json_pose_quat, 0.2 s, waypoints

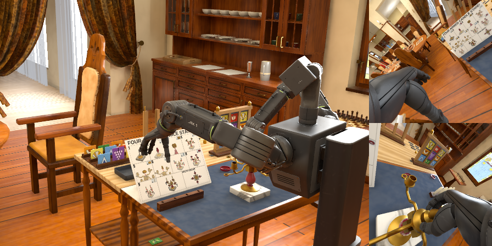R 443 -244 198, -1 0 -100, 49 -87 0, 28, tips 14 19 105, 20 59 105, 5 60 105, -8 36 47, -18 35 43. L 341 456 404, 0 0 -100, -100 0 0, 81, tips 13 10 103, 18 -89 104, 3 -90 105, -11 -90 102, -24 -88 86. Base. Camera -657 1361 918, 67 -69 -28, -71 -70 3
{"right": {"position": [0.443, -0.244, 0.198], "rotation": [0.001, 0.968, 0.251, -0.005], "gripper": 0.028, "thumb": [0.014, 0.019, 0.105], "index": [0.020, 0.059, 0.105], "middle": [0.005, 0.060, 0.105], "ring": [-0.008, 0.036, 0.047], "little": [-0.018, 0.035, 0.043]}, "left": {"position": [0.341, 0.456, 0.404], "rotation": [0.002, 0.707, -0.707, 0.000], "gripper": 0.081, "thumb": [0.013, 0.010, 0.103], "index": [0.018, -0.089, 0.104], "middle": [0.003, -0.090, 0.105], "ring": [-0.011, -0.090, 0.102], "little": [-0.024, -0.088, 0.086]}, "base": [0.000, 0.000, 0.000]}

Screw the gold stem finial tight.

{"right": {"position": [0.441, -0.244, 0.197], "rotation": [-0.006, 0.892, 0.452, -0.006], "gripper": 0.030, "ring": [-0.008, 0.036, 0.049], "little": [-0.018, 0.034, 0.045]}, "left": {"position": [0.341, 0.455, 0.404], "rotation": [0.001, 0.707, -0.707, 0.000]}}
